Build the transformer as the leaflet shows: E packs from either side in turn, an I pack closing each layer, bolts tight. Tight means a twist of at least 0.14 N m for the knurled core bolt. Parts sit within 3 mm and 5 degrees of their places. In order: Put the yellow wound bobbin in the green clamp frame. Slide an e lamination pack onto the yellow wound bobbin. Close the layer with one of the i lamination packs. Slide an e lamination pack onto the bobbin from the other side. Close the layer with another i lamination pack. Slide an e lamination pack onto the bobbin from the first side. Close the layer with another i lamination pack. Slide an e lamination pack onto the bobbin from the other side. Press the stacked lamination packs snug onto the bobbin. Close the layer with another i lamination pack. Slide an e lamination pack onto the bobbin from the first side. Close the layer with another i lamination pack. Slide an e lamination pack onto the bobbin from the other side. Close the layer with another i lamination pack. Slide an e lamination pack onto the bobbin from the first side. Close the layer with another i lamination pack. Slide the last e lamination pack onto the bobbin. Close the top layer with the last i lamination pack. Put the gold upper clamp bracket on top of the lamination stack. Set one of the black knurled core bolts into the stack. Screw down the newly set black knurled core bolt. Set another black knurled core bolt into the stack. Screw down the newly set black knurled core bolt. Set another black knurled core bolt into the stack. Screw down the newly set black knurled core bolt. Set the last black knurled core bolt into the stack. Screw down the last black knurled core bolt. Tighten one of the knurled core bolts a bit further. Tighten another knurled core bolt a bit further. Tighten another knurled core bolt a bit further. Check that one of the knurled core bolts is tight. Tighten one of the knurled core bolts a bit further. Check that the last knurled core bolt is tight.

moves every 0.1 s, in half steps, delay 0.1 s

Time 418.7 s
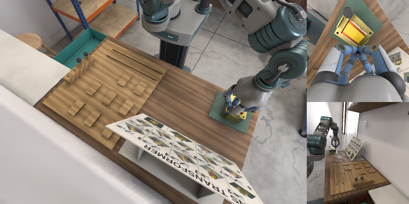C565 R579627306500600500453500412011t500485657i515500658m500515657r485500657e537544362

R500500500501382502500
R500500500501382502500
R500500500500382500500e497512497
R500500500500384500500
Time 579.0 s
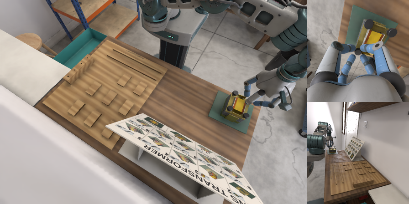C565 R603630316500600500444500583026t500478658i523500657m500523658r477500657e550557364

Rt500505500i495500500m500495500r505500500
Rt500500499i499500500m500495500r505500500
Rt500505498i494500497m500494497r505500498
Rt500512494i482500491m500483491r517500491
R500500500500520500500t500516492i476500487m500478487r522500487e498504501
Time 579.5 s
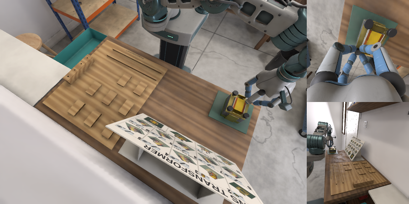C565 R603630316500600500444500583018t500481658i519500658m500519658r482500658e550557364

R500500500500554500500
R500500500500580500500t500515492i477500487m500478487r521500487
R501500502500588500500t500516491i474500484m500475485r524500485e498500501
R500500503500588500500t500517491i473500483m500473483r525500484
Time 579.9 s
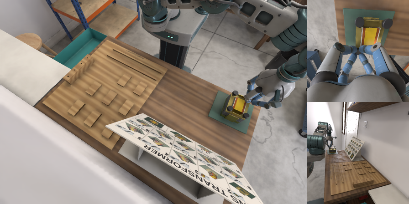C565 R603630316500600500475500597014t500484656i517500657m500517657r484500656e550557364

R501508502500588500500t500510494i482500488m500482488r517500489
R500508500500588500500t500511494i481500488m500481488r518500489
R500508500500586500500t500512493i480500486m500480487r519500487e500508500
R500508500501586502500i479500486m500479486r520500487
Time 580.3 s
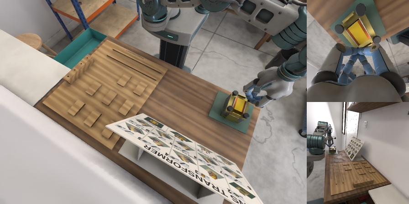C565 R603629316500600499540501591003t500489654i511500654m500511654r489500654e549556364

R500508500503588500500t500513492i478500485m500478485r521500486
R500508500502588499500
R501508502500588500500
R501506502500588500500
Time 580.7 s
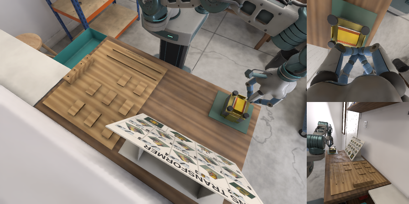C565 R603629316500600500588500548003t500489654i511500654m500511654r489500654e549556364

R501506502500588500500e501502502
R501506502500588500500
R501506502500588500500
R501506502502586499500
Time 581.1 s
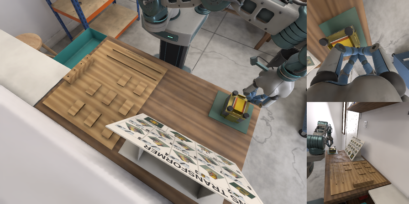C565 R603629316500600499599500483003t500489654i511500654m500511654r489500654e550555365

R501506502502586499500
R501506502500588500500e500504500
R501506502500588500500
R501506502500588500500
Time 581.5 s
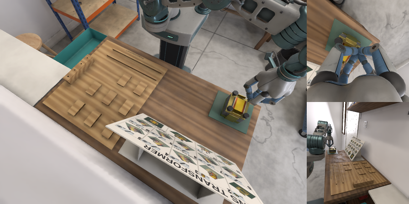C565 R603629316500600499568500426003t500489654i511500654m500511654r489500654e550555364

R500506500502588499500
R500506500502588499500
R501506502500588500500
R501506502500588500500e503502500
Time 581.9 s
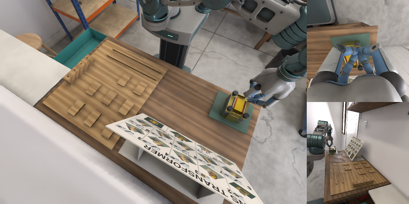C565 R603629316500600500508500400003t500489654i511500654m500511654r489500654e549554364

R500506500500588500500
R500506500500586500500
R500506500500588500500
R500506500500588500500e500502500
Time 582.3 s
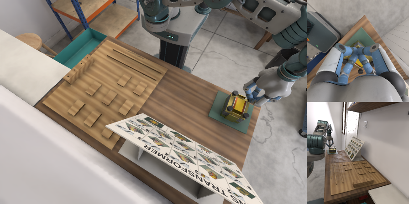C565 R603629316500600500446500416003t500489654i511500654m500511654r489500654e550553364

R500506500500588500500
R500506500500588500500
R500506500500588500500
R500506500500590500500e500500500
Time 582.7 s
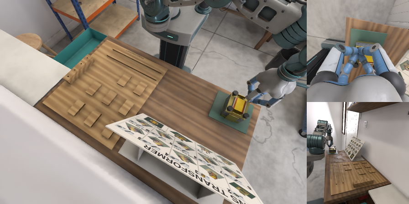C565 R603629316500600500406500467003t500489654i511500654m500511654r489500654e550553364

R500506500500590500500
R500506500500570500500
R500506500500534500500
R500506500500510500500
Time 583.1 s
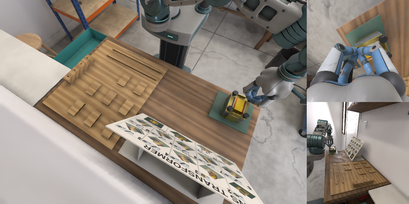C565 R603629316500600500404500529003t500489654i511500654m500511654r489500654e550552364

hold
R500500500500500500500
hold
hold
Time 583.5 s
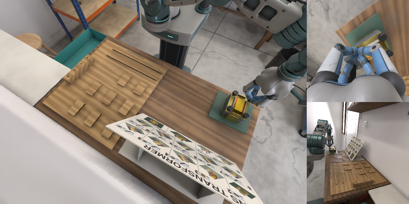C565 R603629316500600500404500529003t500489654i511500654m500511654r489500654e550552364

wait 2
Rt500512493i479500486m500479486r520500487
Rt500505497i489500493m500489493r510500494
Rt500494502i503500500m500503501r496500501
Rt500489503i511500503m500511503r489500503
Rt500489504i512500504m500512504r488500504
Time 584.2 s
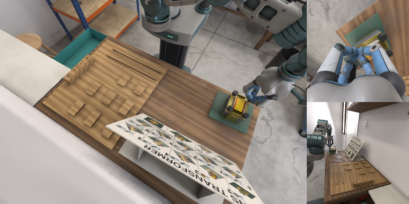C565 R603629316500600500404500529004t500488654i512500654m500512654r489500654e550552364

Rt500493502i508500503m500510503
Rm500504501r496500501
R500498500
R500496500
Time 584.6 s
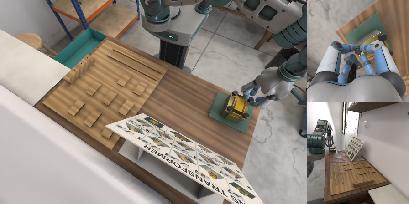C565 R603629316500600500405500530026t500478657i522500658m500523658r478500657e550552364

R500488500
R500486500
hold
hold
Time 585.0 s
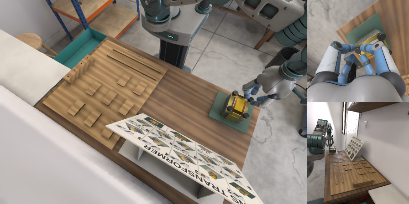C565 R603627316500600500405500530026t500477657i522500658m500523657r477500657e550551364

hold
R500488500
R500478500500496500500
R497466500500482500500
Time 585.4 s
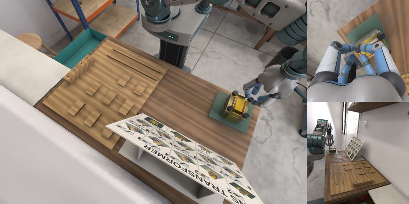C565 R603625316500600500404500529026t500477657i522500658m500523657r477500657e550551365

R493462498500464500500
R491468495500442500500
R489478496500426500500
R488488494500416500500
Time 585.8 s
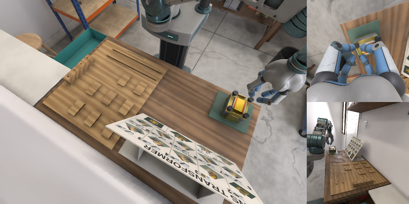C565 R602618315501600500400501496026t500477657i522500658m500523657r477500657e549548365

R485496494501410502500e492508496
R485500494501408502500e492510496
R486504496500410500500e490508498
R485504494500410500500
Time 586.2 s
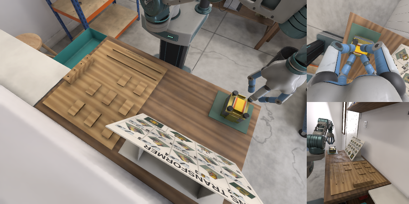C565 R599617314500600500424500435026t500477657i522500658m500523657r477500657e547549364

R485502494500410500500
R487500493500410500500
R486500496500410500500
R486498496500408500500
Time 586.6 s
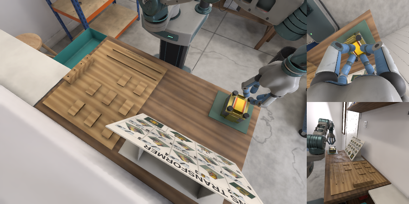C565 R595618313500600500481500402026t500477657i522500658m500523657r477500657e545549364

R488498494500408500500e490506500
R487498493500410500500e490508498
R485498494500410500500e490504498
R486498496500410500500e490500500
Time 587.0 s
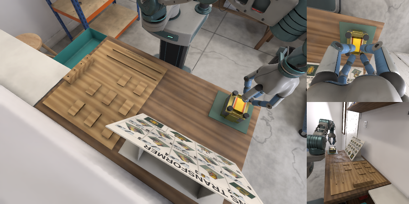C565 R593618312500600500548500412026t500477657i522500658m500523657r477500657e543550364

R486500496500410500500e493502498
R487502493500410500500e493502498
R485502494498410501500e496506498
R486502496498410501500
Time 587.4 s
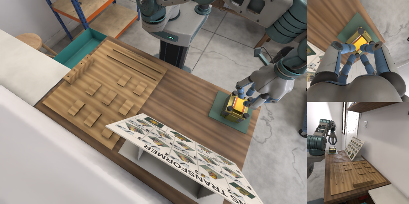C565 R590618310500600500592500462026t500477657i522500658m500523657r477500657e541550363

R486502496500408500500
R487504493500408500500
R487502493500410500500
R486500496500410500500
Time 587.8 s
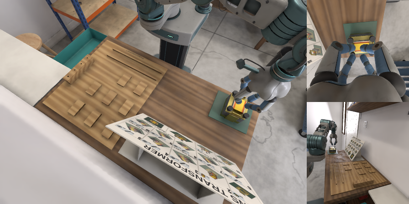C565 R587618309500600500596500529026t500477657i522500658m500523657r477500657e539551363

R486500496500410500500
R485498494500410500500
R486496496498410501500
R485498494498410501500e494506502
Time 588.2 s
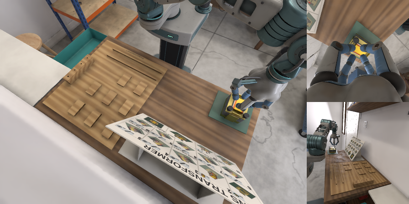C565 R584618308500600500556500583026t500477657i522500658m500523657r477500657e537550363

R488502494500410500500e492508499
R488508494500412500500e493506498
R488512494500418500500e493508498
R489520496500434500500
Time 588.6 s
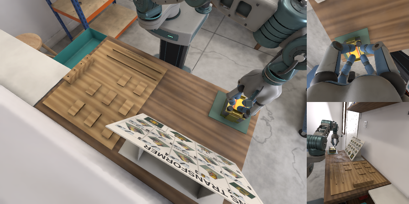C565 R581619307500600500494500600026t500477657i522500658m500523657r477500657e535552363

R490532498500450500500
R496534498500468500500
R497532500500486500500
R498526501500496500500
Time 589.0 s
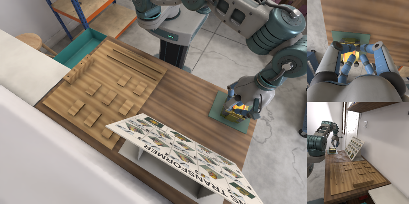C565 R579625306500600500462500592026t500477657i522500658m500523657r477500657e534554362

R500518500
hold
hold
hold
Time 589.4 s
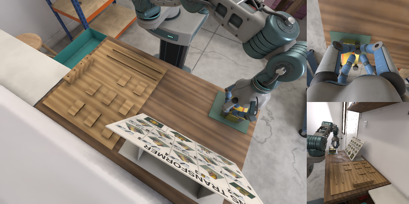C565 R579629306500600500461500592026t500477657i522500658m500523657r477500657e534555362

R500506500
R500512500
hold
hold
hold
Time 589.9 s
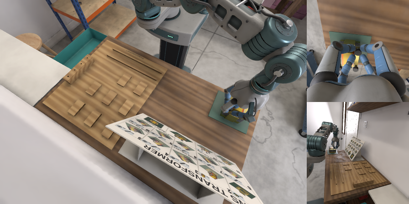C565 R579630306500600500461500592026t500477657i522500658m500523657r477500657e534556362

Rt500505500i495500500m500495500r504500500
hold
Rt500505500i494500500m500495500r504500500
Rt500505500i499500499m500499500r504500500
Rt500500499i500500499r505500500
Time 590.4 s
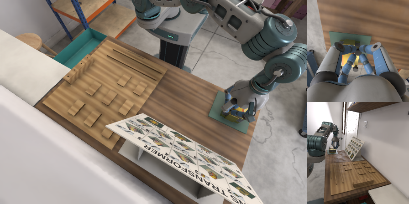C565 R579630306500600500461500592019t500482658i519500658m500519658r481500657e534556362

Rt500505497i491500496m500492496r506500497
Rt500512494i479500490m500480490r516500491
Rt500515492i474500486m500476486r520500487
Ri476500487m500478488r520500488
hold
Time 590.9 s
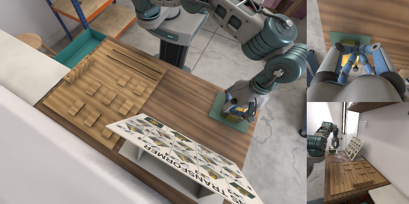C565 R579630306500600500461500592015t500483657i517500658m500518657r483500657e534556362

R500500500500520500500t500513493
R500500500500554500500
R500500500500578500500t500514493i475500486m500477487r521500488
R500500500500588500500t500516491i472500483m500474484r524500485e497500503
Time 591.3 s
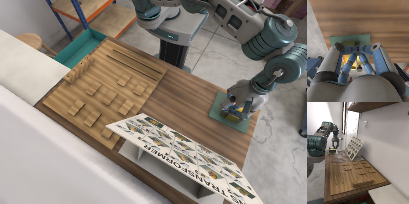C565 R579630306500600500486500599015t500483657i517500658m500518657r483500657e535555362

R500500500500588500500t500518490i470500481m500471482r526500483
R500500500500588500500t500519489i469500480m500470481r528500482
R501500502500588500500
R500500500500588500500e497500503
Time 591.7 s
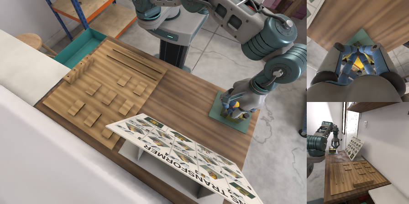C565 R579630306500600500550500586015t500484656i517500657m500517657r483500656e534555362

R500500500500588500500
R500500500500588500500
R500500500500588500500e498498501
R500498500500588500500
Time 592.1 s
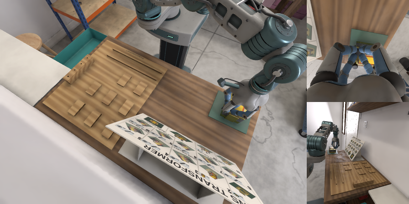C565 R579630306500600500593500537015t500484656i517500657m500517657r483500656e534554362

R502498499500588500500
R502498499500588500500e500502500
R502498499500588500500
R502498499500588500500
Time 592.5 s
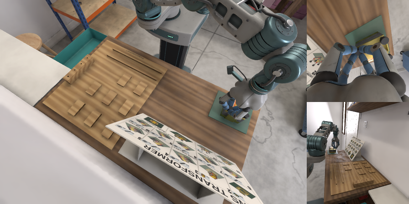C565 R579630306500600500596500472015t500484656i517500657m500517657r483500656e534554362

R502498499500588500500
R502498499499588498500
R502498499499588498500e499500498
R503498497499588498500
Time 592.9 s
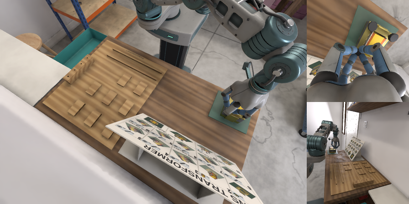C565 R579630306500600500559500419014t500485656i517500657m500518657r483500656e535553362

R500500497500576500500t500517491m501469480
R500500497500552500500
R500500497500534500500
R500500497499530498500
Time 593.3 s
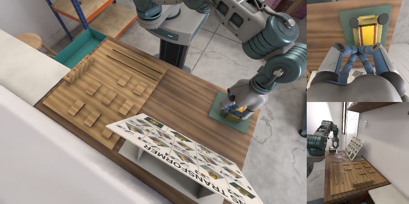C565 R579630306499600501515501401014t500484656i517500657m500518657r483500656e535553361

R500500497499530498500
R500500497500528500500e497504503
R500500497500540500500i469501480m501469480r528501482
R500500497500566500500i469501480m501469480r528501482
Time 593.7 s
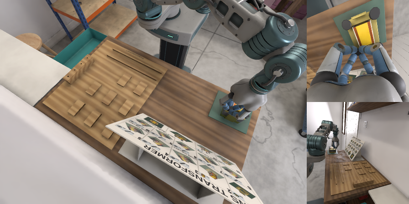C565 R579630306500600501491501400014t500484656i517500657m500518657r483500656e535553361

R500500497497582500500i469501480m501469480r528501482
R500500497497588500500i469501480m501469480r528501482e500500503
R500500497500588500500i469501480m501469480r528501482
R500500497500588500500i469501480m501469480r528501482
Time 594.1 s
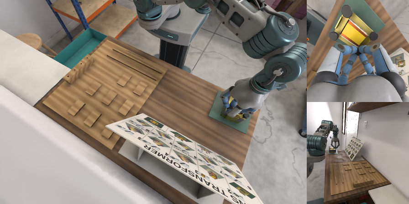C565 R579630306500600500436500423014t500484656i517500657m500518657r483500656e535552362

R499500498500588500500i469501480m501469480r528501482
R499500498499588498500i469501480m501469479r528501481
R499500498497588500500i469501480m501469480r528501482e500500503
R499500498498588501500i469501480m502469480r528501482
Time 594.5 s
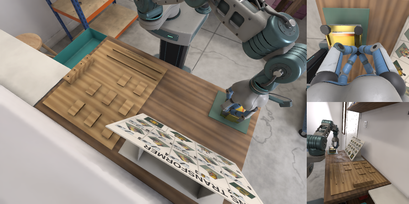C565 R579630306500600500402500478014t500484656i517500657m500518657r483500656e535551361

R499500498500588500500i469501480m502469480r528501482
R500500500500588500500i469501480m502469479r528501482
R500500500500568500500i469501480m502469479r528501482
R500500500500534500500i469501480m502469479r528501482
